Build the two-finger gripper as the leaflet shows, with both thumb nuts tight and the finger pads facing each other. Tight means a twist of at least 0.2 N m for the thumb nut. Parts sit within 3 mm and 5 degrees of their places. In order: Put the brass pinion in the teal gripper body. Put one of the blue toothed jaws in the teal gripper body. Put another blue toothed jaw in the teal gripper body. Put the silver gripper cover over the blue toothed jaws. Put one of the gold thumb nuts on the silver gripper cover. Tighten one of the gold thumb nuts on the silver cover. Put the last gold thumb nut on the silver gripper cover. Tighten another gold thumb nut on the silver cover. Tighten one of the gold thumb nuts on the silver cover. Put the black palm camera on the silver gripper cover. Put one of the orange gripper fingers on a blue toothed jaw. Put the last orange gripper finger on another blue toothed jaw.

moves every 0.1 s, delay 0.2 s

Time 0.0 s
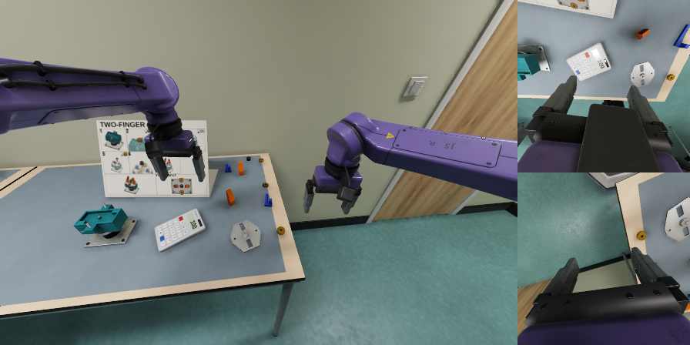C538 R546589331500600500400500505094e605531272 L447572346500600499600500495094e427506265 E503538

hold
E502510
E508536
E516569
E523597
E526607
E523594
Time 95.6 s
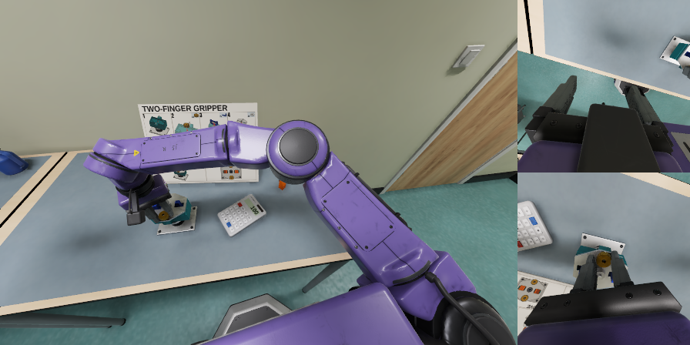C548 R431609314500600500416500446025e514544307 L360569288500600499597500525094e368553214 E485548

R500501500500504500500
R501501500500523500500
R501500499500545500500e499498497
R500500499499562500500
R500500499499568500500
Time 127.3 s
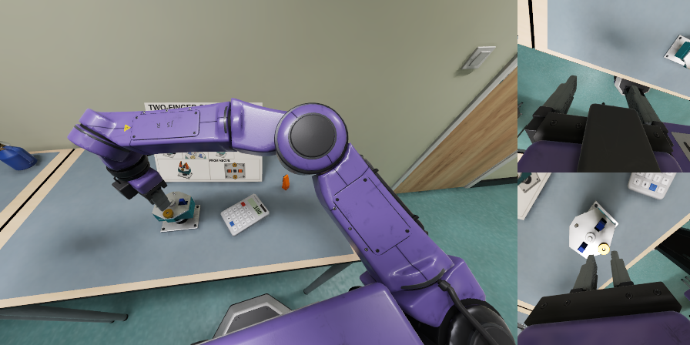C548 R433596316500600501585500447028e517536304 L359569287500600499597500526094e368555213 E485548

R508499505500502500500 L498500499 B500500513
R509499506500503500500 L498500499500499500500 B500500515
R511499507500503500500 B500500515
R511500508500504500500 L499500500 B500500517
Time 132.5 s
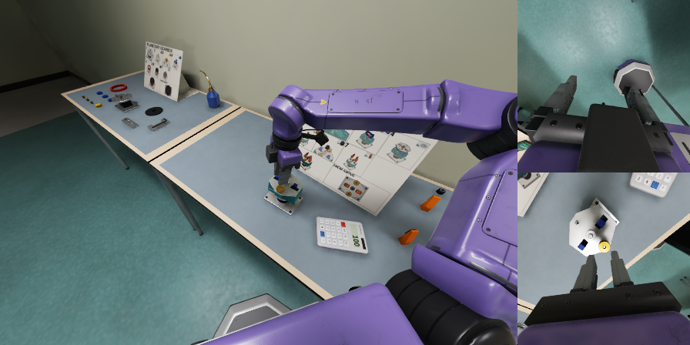C548 R516595337500600500525500403028e593530303 L359569287500600499596500527094e368554213 E485548

R507500499 L502499500500501500500 B500500504
R506499499500502500500 L502499501 B500500503
R505500499 L503500502
R504500500 L502500503
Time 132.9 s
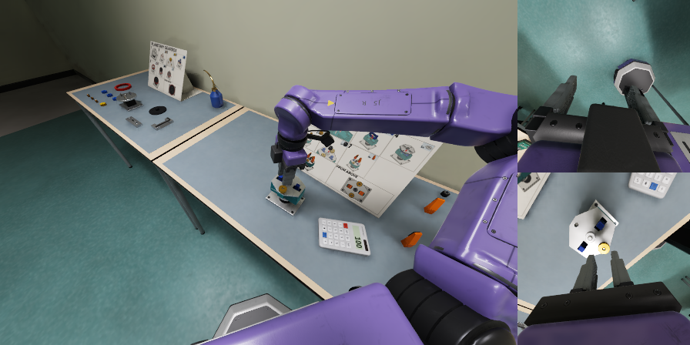C548 R519595337500600501524500403028e595531302 L360568287500600499597500526094e368554213 E485548

R503500500 L502500503500501500500
R503500500 L501500503
L501500502
R501500499
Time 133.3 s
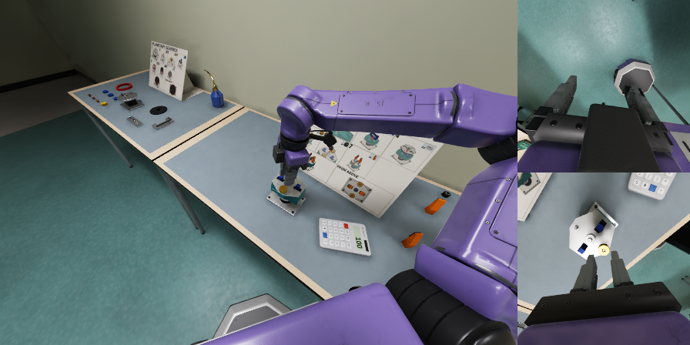C548 R520595337500600500523500403028e596531301 L360568288500600499597500525094e368554214 E485548

hold
hold
R511500500500496500504
R525501501500491500507
R543501500500485500500
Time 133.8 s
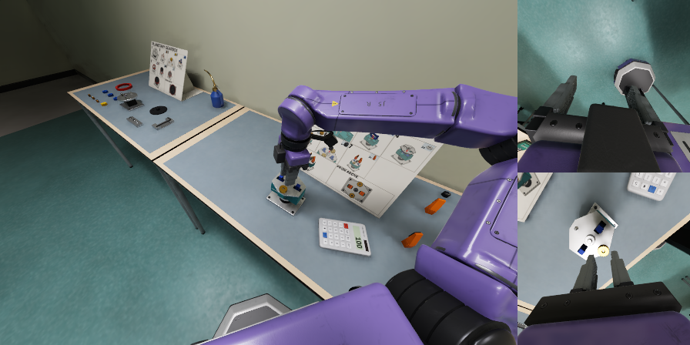C548 R520595337500600500523500403029e597531301 L360568288500600499597500525094e368553214 E485548

R555501498500480500504
R562501494500477500500e547535468
R564500491500476500503e548551468
R564500488500476499500e544565469
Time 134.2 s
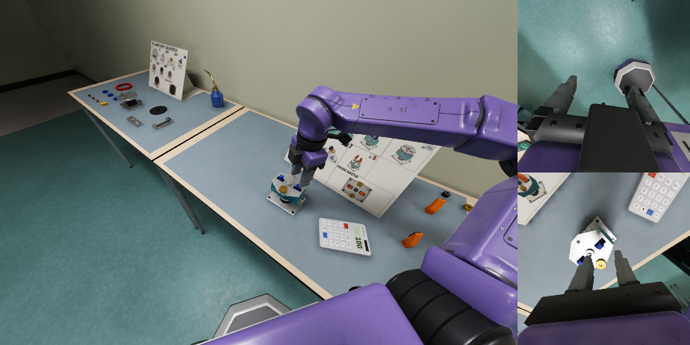C548 R535595336500600501540501408039e610539292 L360568288500600499597500525094e368553214 E485548

R564500485500476499500
R563501483500476498500
R560501481500476499500e518571467
R559501477499476499500
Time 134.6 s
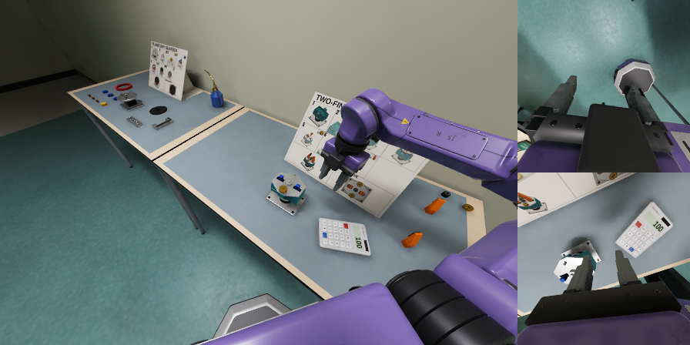C548 R557595332499600501565502424042e624564280 L360568288500600499597500525094e368553214 E485548

R560501474499477498500e510537452
R560502470499477498500e509519442
R559503469499477498500e508503434
R559503467499476498500e503493429
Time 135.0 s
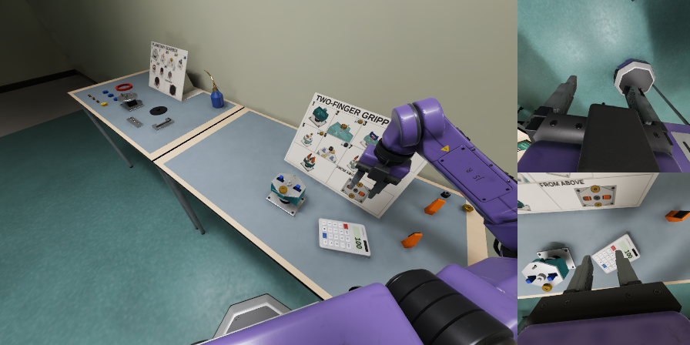C548 R574596325498600501582502442042e627580270 L360569288500600499597500525094e368554214 E485548

R560504467500476498500e498485427
R560504469500476498500
R560504472500476498500
R560503476500477499500
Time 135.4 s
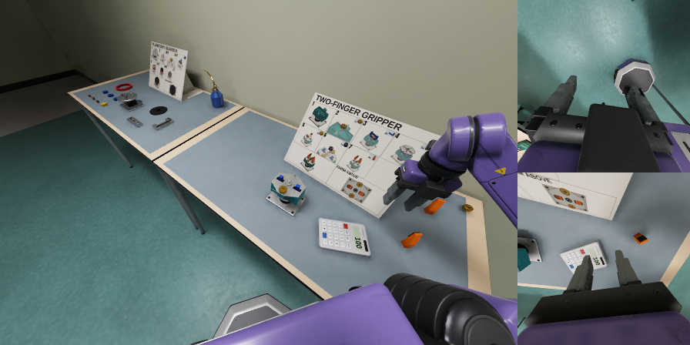C548 R597597312498600501596502471042e628579240 L360568288500600499597500525094e368554214 E485548

R561506478500477499500
R563507480500478499500
R564508483500478499500
R564509488500478499500
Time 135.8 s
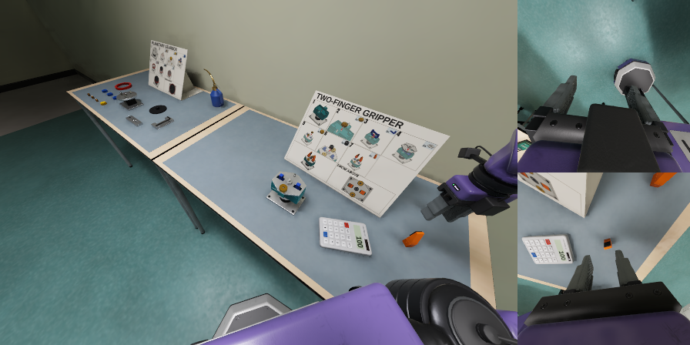C548 R617598304499600501600501498042e624574225 L360567288500600499597500525094e368553214 E485548

R564510494500477499500
R560511504500476499500
R557512514500476499500
R553513524500476499500
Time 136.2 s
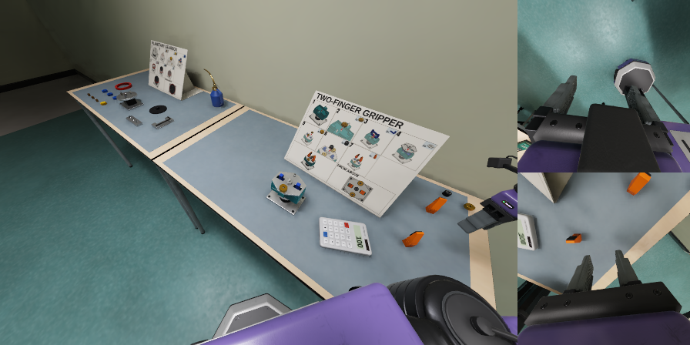C548 R639601300499600500597501525042e622569222 L360567288500600499597500525094e368553214 E485548

R552515530500476499500
R552516535500476499500
R552518538500477499500
R550519540501478499500
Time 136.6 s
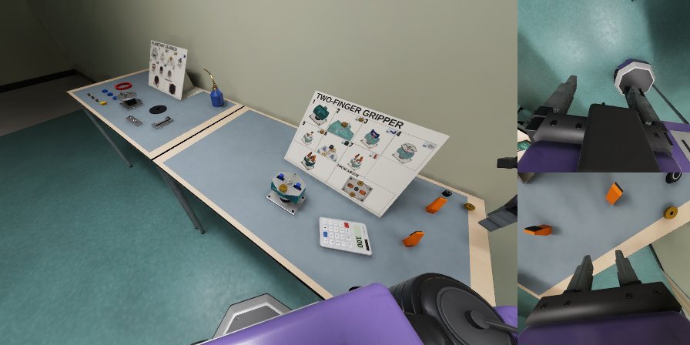C548 R658606307498600500586502551042e627566235 L360567288500600499597500525094e368553214 E485548

R548522541501478499500
R544528540501478498500
R540532539501479498500
R532532533501483498500
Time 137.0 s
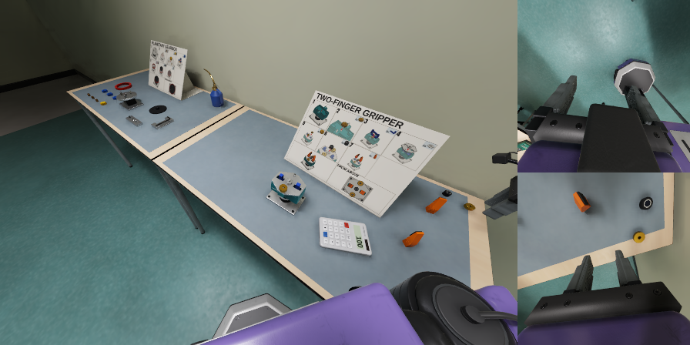C548 R675612320498600500569502572042e630567255 L360567288500600499597500525094e368553214 E485548

R523526525500488499500
R513516515500493499500
hold
hold
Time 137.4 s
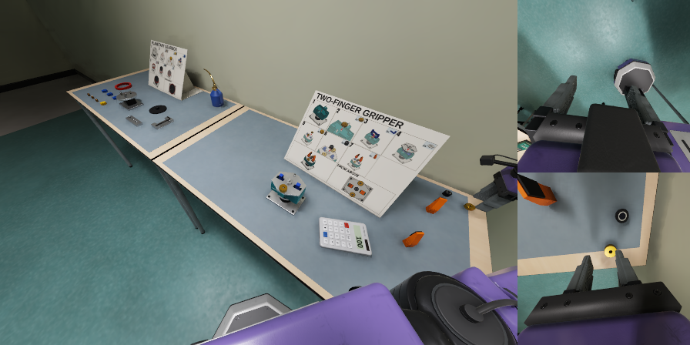C548 R686623331498600499554502584042e627570273 L360567288500600499597500525094e368553214 E485548

hold
hold
R500504500500500499503e501494497
R500508500500500499494
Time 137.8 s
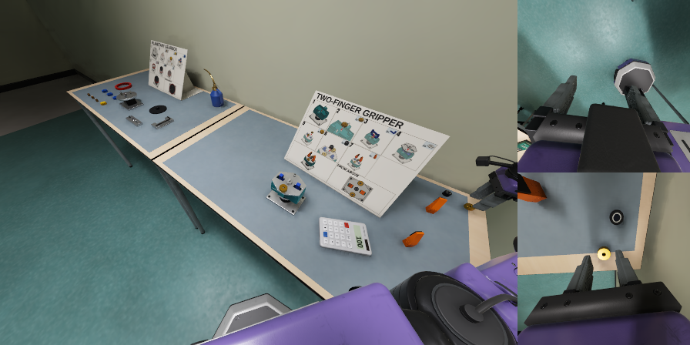C548 R687624332499600500552501585042e627570274 L360567288500600499597500525094e368553214 E485548

R500513500
R500516500
R500516500
R500513500
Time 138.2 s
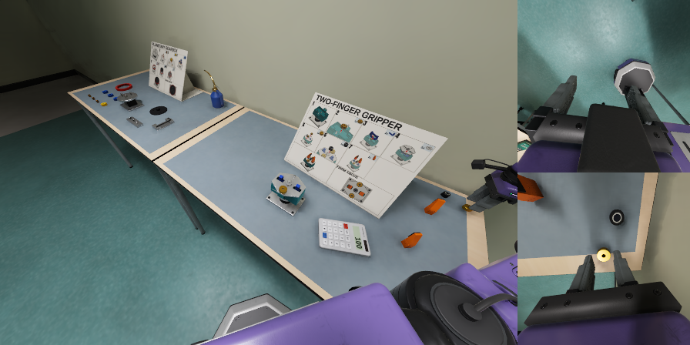C548 R687628332500600499552501585036e627570274 L360569288500600499597500525094e368554214 E485548

R500508500
hold
hold
hold
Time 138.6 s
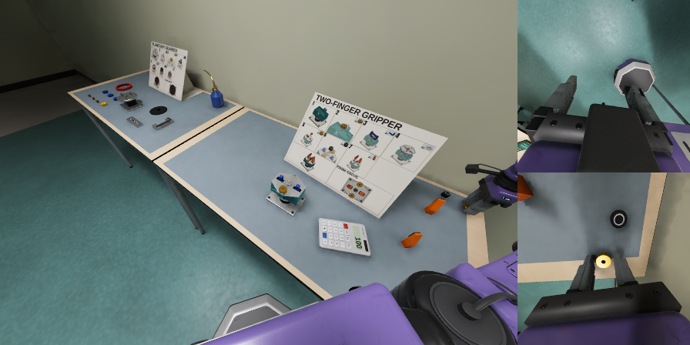C548 R687633332500600499552501585036e627571274 L360569288500600499597500525094e367554214 E485548

R500499499
R500499499500500500464
hold
hold
hold
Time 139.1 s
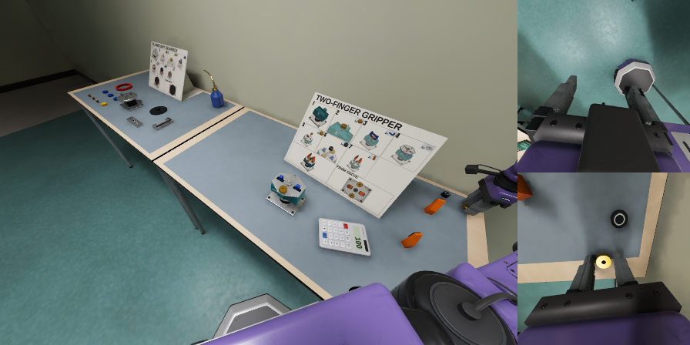C548 R687633332500600499552500585025e627571274 L360569288500600499597500525094e367554214 E485548

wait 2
R499490499500499500500
R497479497500497501500
R492464490501493501500
R484457481500488500500
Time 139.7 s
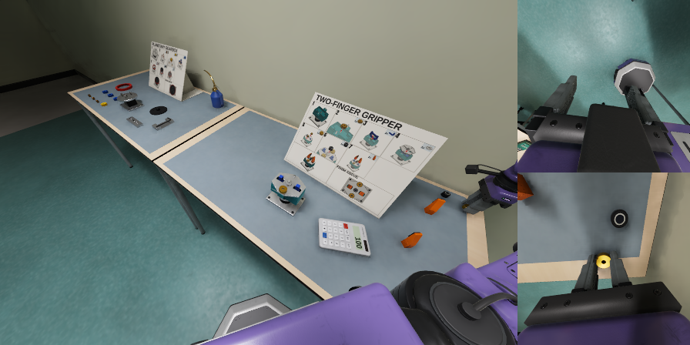C548 R686631331500600499552501585025e627570273 L360569288500600499597500525094e367554214 E485548

R476458470500484500500
R469464464500482500500
R465470461499480501500
R462474461499478501500
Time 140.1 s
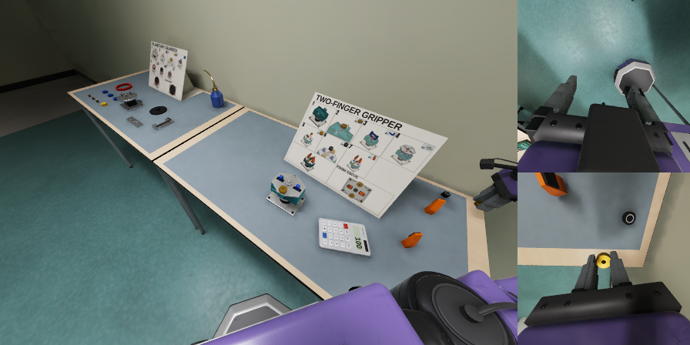C548 R682619326500600500542500591025e629568262 L360569288500600499597500525094e367554214 E485548

R459477462499477501500
R456480464499477501500
R454483468499477502500
R453485472499477502500
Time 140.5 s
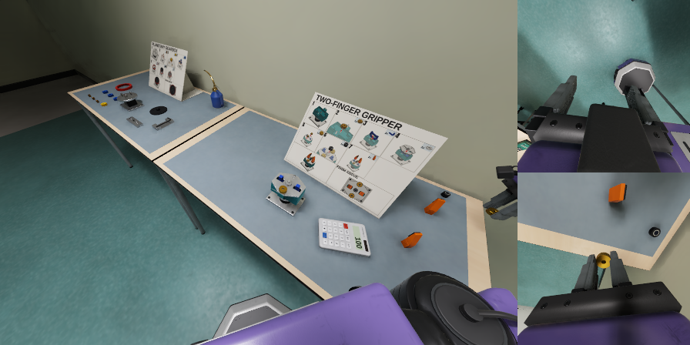C548 R668609312501600500515500599025e627564237 L360569288500600499597500525094e367554214 E485548

R453487476499477501500
R453488479500477501500
R453490483499477501500
R452491487500477501500
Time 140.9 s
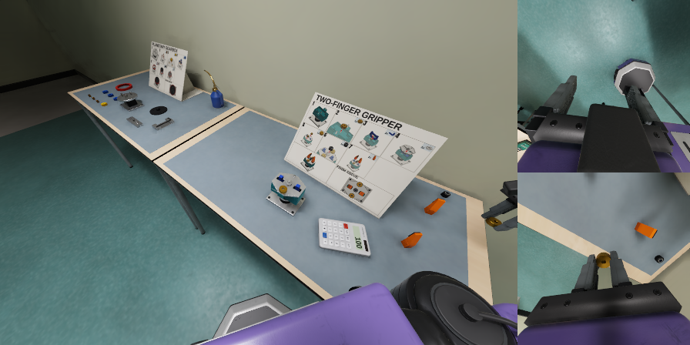C548 R652603302501600500487500599025e622562224 L360569288500600499597500525094e367554214 E485548

R449492495499476501500
R445493502500477501500
R442494510499477501500
R442495515500478501500
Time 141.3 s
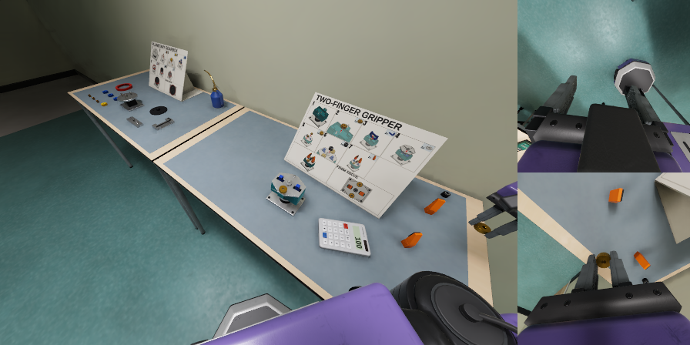C548 R636600299501600500461500592025e619561218 L360569288500600499597500525094e368554214 E485548

R442496520500479501500e511498522
R442497523500479501500
R443498525500479501500
R443499526500478501500
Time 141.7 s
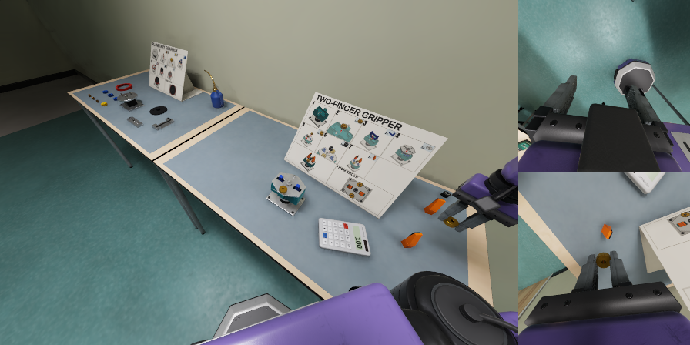C548 R616599304501600500439501579025e623561224 L360569288500600499597500525094e367554214 E485548

R445499528500478501500
R445499529500479501500
R447500530500479501500
R447500531500480501500
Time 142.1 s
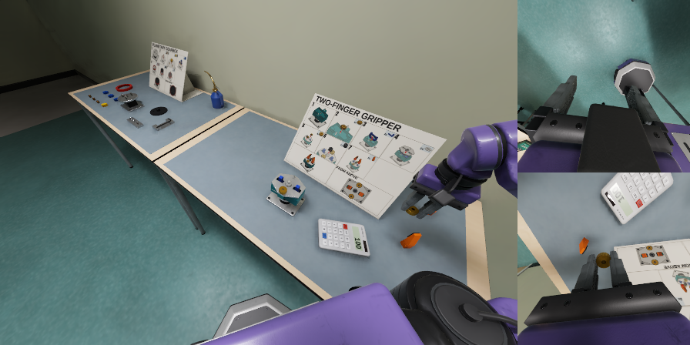C548 R597598313501600500420501561025e628562241 L360570288500600499597500525094e367555214 E485548

R448500532500480501500
R448500534500480501500
R447501533500481501500e487518574
R445501532500481501500
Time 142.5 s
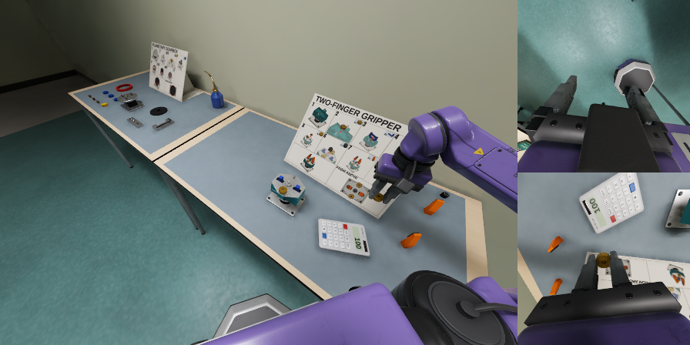C548 R580598324501600499408501540025e629565264 L360570288500600499597500525094e367555214 E485548

R443500530501482501500
R443498529501482500500e469508565
R444500528501482500500e467499557
R445502528500482500500e465492550
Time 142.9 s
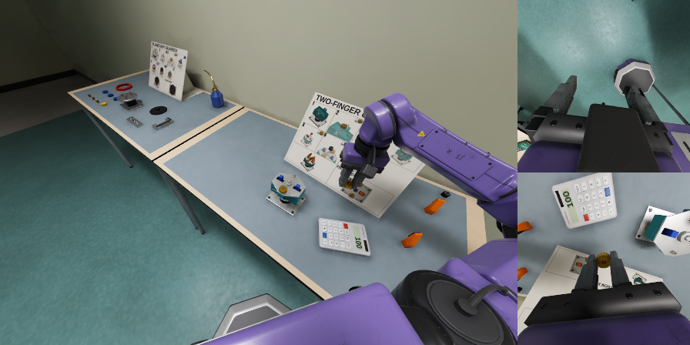C548 R561597335500600499402500519025e621570289 L360569288500600499597500525094e367554214 E485548

R446504527500483501500e464490544 Le501502501
R447504526500484501500e463487539
R455504523501486501500
R465501518501489500500
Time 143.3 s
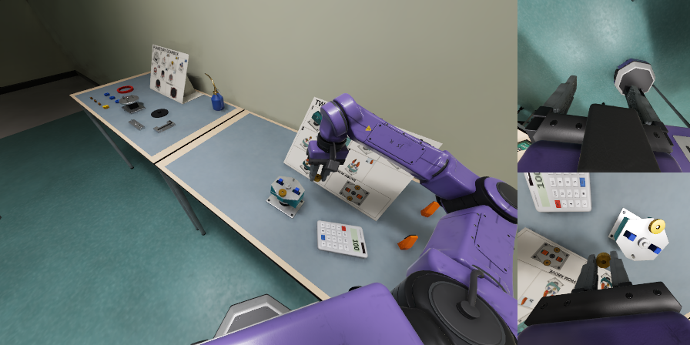C548 R544603344501600499400501500025e612573302 L360574288500600499597500525094e367558214 E485548

R480502511
hold
hold
R500500500
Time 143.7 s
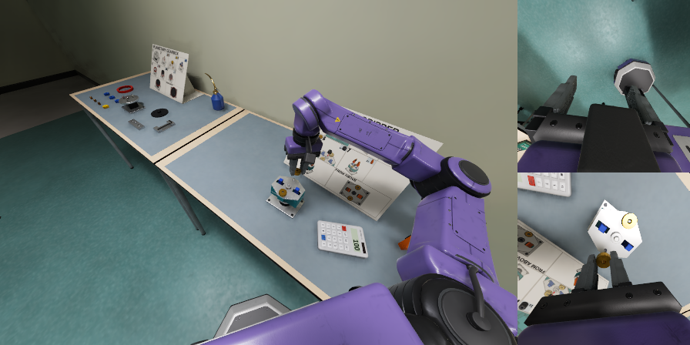C548 R531603351501600499401501486025e601569312 L360573288500600499597500525094e367558214 E485548

hold
Re499504500
R500503500500501500500
R501506500500503500500
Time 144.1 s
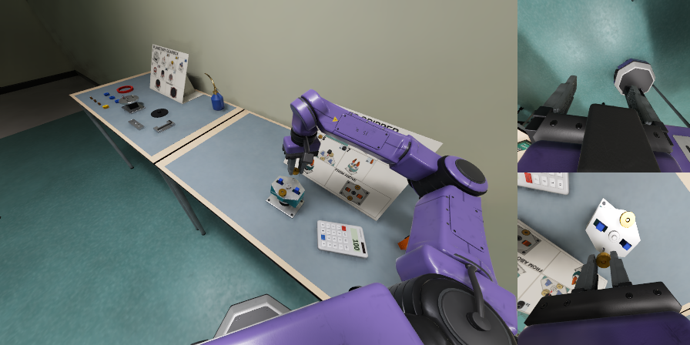C548 R530603351501600500401501486025e601569312 L360573288500600499597500525094e367558214 E485548

R501511500500505500500e503501498
R501515500500507500500
R501516500500507500500
R501513500500506501500
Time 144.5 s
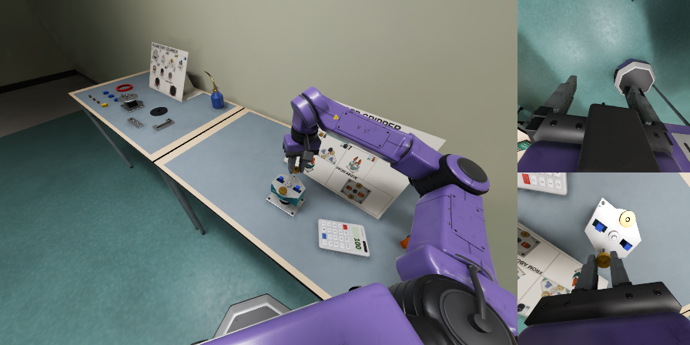C548 R531604351501600500401501490025e601568312 L360571288500600499597500525094e367556214 E485548

hold
R500503500
hold
hold
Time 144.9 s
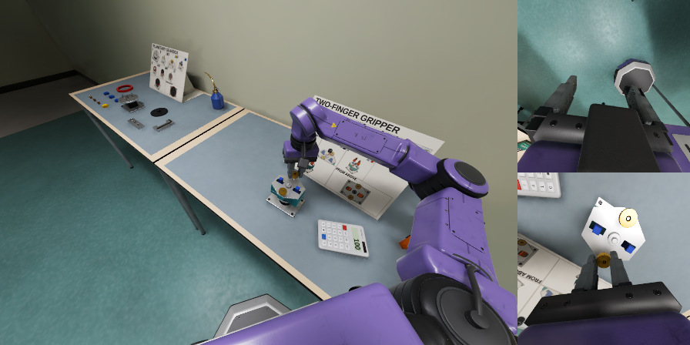C548 R531608351500600500400500496025e602571311 L360572288500600499597500525094e367557214 E485548

hold
R501500500
R501501500
R501503500
R500504500
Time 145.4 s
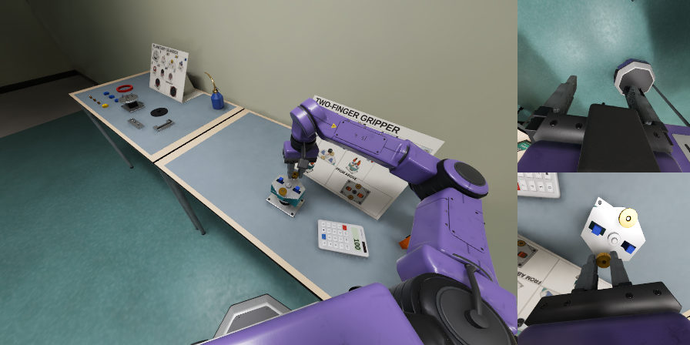C548 R531609351500600500400500496025e602571311 L360572288500600499597500525094e367557214 E485548

R500504500
R501503500
R501502500
hold
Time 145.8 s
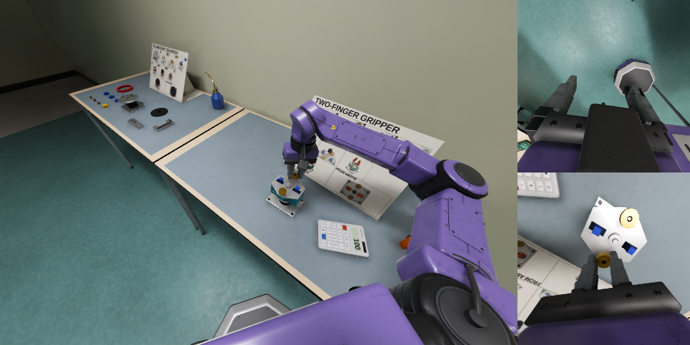C548 R531610351500600500400500496025e602571311 L360572288500600499597500525094e367557214 E485548

hold
R500501500
R500502501
R500503501
R500503500
R501503500
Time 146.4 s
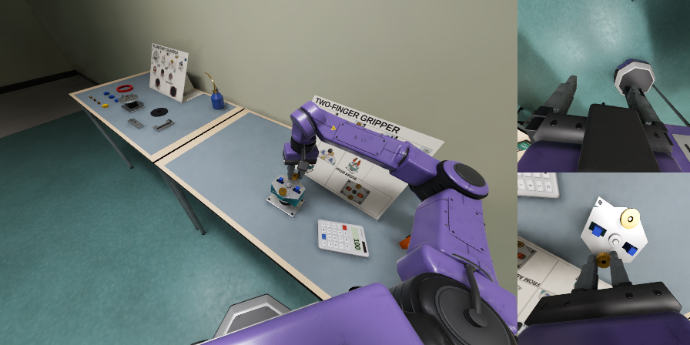C548 R531610351500600500400500496025e602571311 L360572288500600499597500525094e367557214 E485548

R501502501
hold
hold
hold
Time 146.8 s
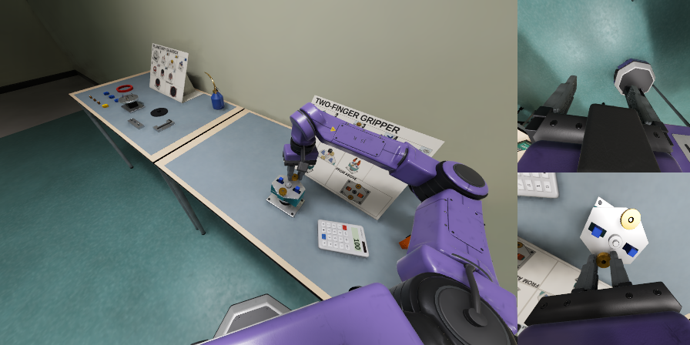C548 R531611351500600500400500496025e603572311 L360572288500600499597500525094e367557214 E485548

R501502501500522500500
R501502501500544500500
R501502501500562500500
R501502501500567500500e498512501
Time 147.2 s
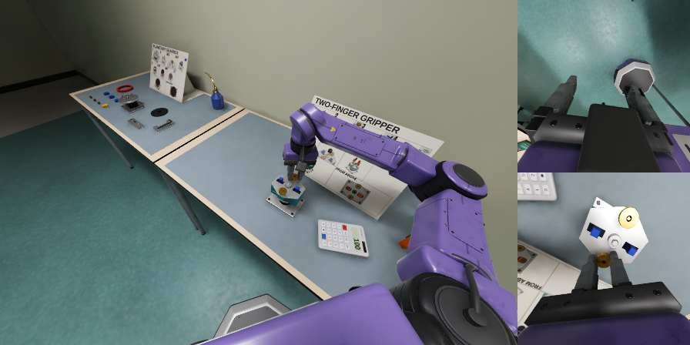C548 R531611351500600500401500517025e603572311 L360572288500600499597500525094e367557214 E485548

R501502501500567500500
R501502501500568500500
R501502501500567500500
R501502501500567500500e497514501
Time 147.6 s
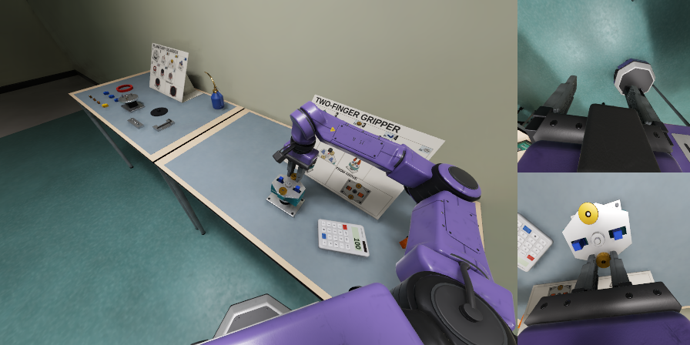C548 R531610351500600500434500576025e602574312 L360571288500600499597500525094e367556214 E485548

R501502501500567500500
R500502501500567500500
R500502501500568500500
R499502501500568500500e498507500
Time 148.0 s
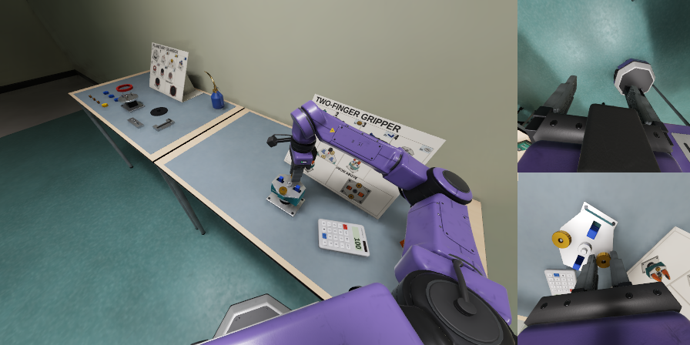C548 R531610350500600500518500598025e601578312 L360570288500600499597500525094e367556214 E485548

R499502502500568500500
R499502502500567500500e500501499
R500502502500567500500
R500502502500567500500e501499499
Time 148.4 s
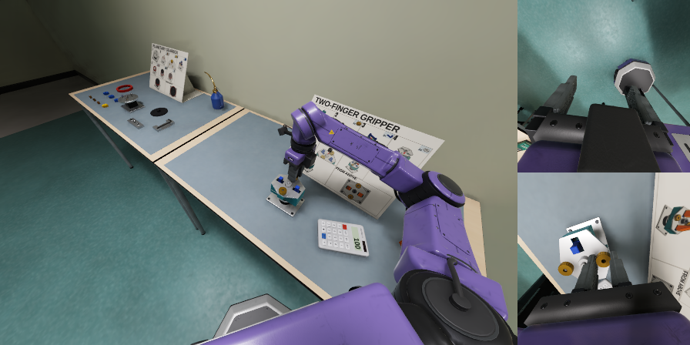C548 R530611350500600500583500555025e600582312 L360571288500600499597500525094e367557215 E485548

R500502503501571500500e501501500
R500502503501568500500
R500502504501567500500e500501500
R501502504500567500500e500499500
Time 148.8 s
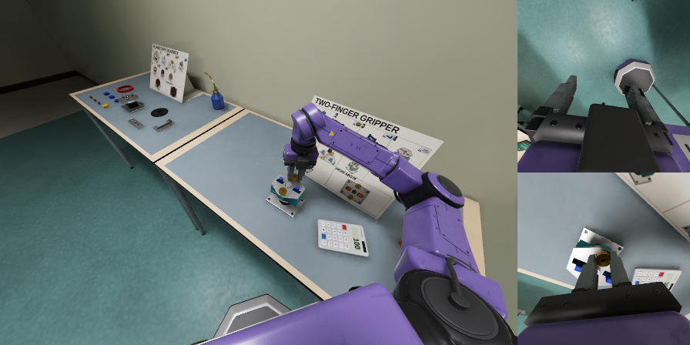C548 R530610351500600500598500479025e601581312 L360571288500600499597500525094e367556215 E485548

R501502504500568500500
R502502503500568499500e500499500
R502502503500568499500
R502502502500567499500e501499500
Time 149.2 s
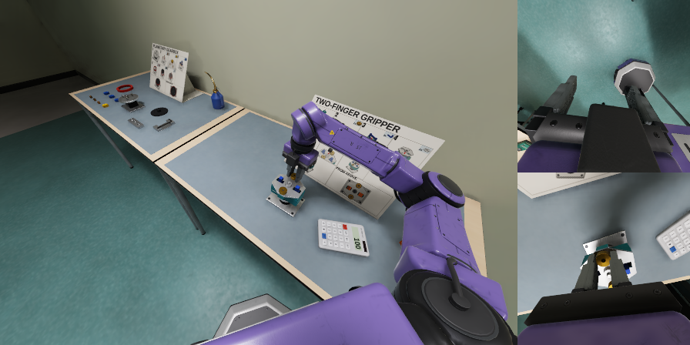C548 R530610351500600500553500415025e601581312 L361571288500600499597500525094e367556215 E485548

R503502502500567500500e501498500
R503502501500567500500
R501502501500568499500e500500500
R500502501500564499500
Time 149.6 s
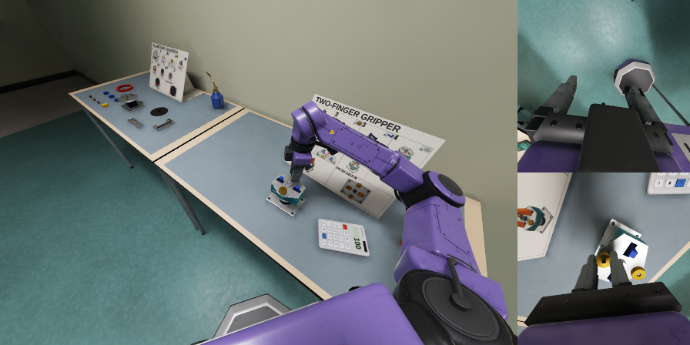C548 R530610352500600500477500403025e600581312 L360570288500600499597500525094e367556215 E485548

R500502502500545499500
R500502502500524500500
hold
hold
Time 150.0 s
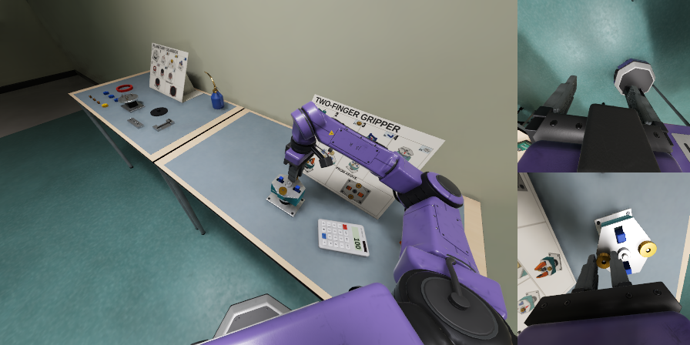C548 R531610352501600500427500432025e600582312 L360571288500600499597500525094e367556215 E485548

hold
R500502502501500500514
R500502502501500500506
hold
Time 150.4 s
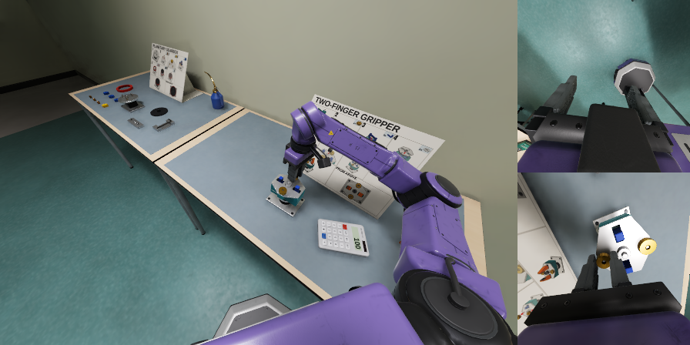C548 R531610352501600500426500433025e600582312 L360571288500600499597500525094e367556215 E485548

hold
hold
R500499499
R501499500500496500500
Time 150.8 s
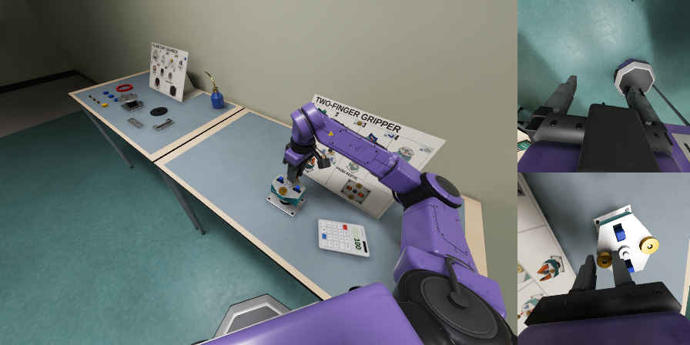C548 R531611352501600500426501433031e600582312 L360571288500600499597500525094e367556214 E485548

R501499500499478500500
R500499500500456500500
R500499500500440500500
R500499500500435500500
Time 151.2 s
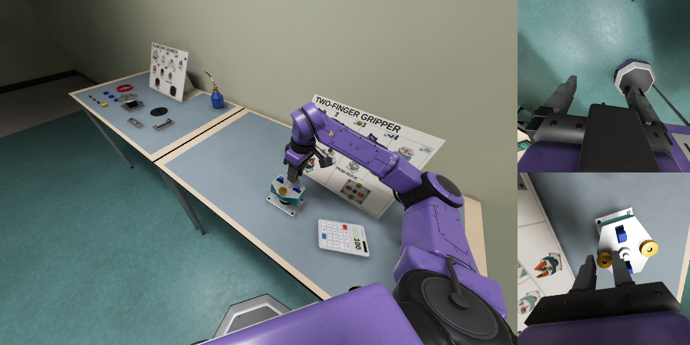C548 R531610352501600500442500419031e600581312 L360571288500600499597500525094e367556214 E485548

R500499500500434500500
R501500498500433500500
R502502499500433500500
R501501500500433500500
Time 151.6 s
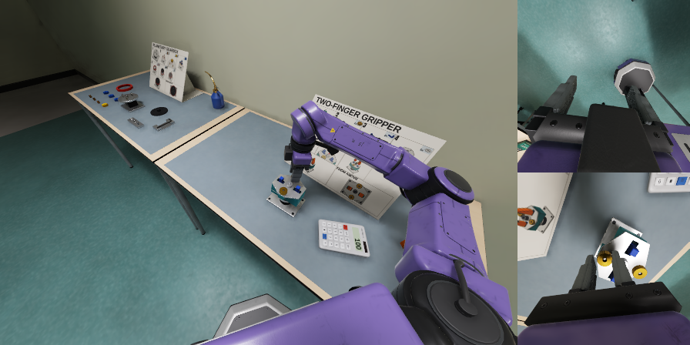C548 R530610352500600501516501401031e602576311 L361571288500600499597500525094e367556214 E485548

R500500501500433500500
R499499500500433500500e501492499
R500499500500434500500
R500500499500434500500
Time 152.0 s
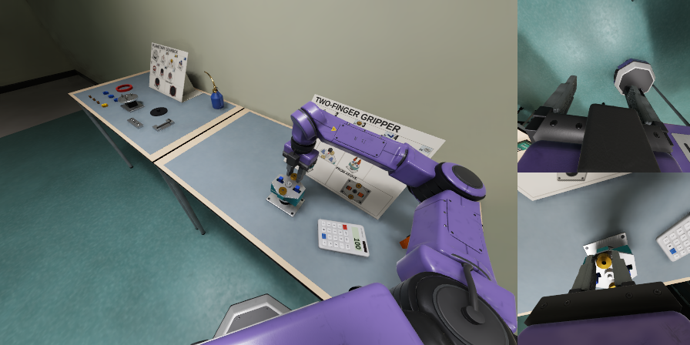C548 R530610351500600500576500435031e603573311 L360571288500600499597500525094e367556214 E485548

R500500500500434500500
R500500500500433500500
R500499500500433500500e501493499
R500500499500433500500
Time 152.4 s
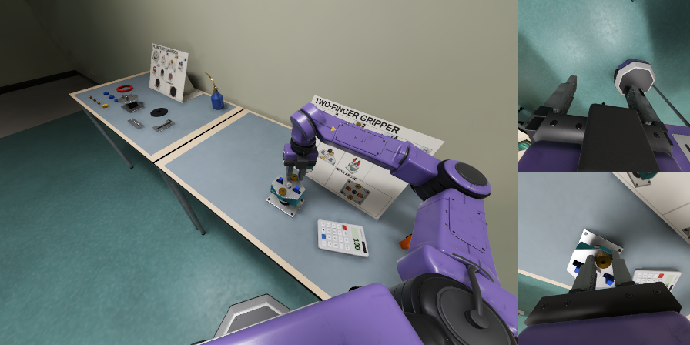C548 R530611351500600500598500519031e603570311 L360572288500600499597500525094e367557214 E485548

R501500496499434500500
R502499495500433500500
R502499498500433500500
R500500500500433500500
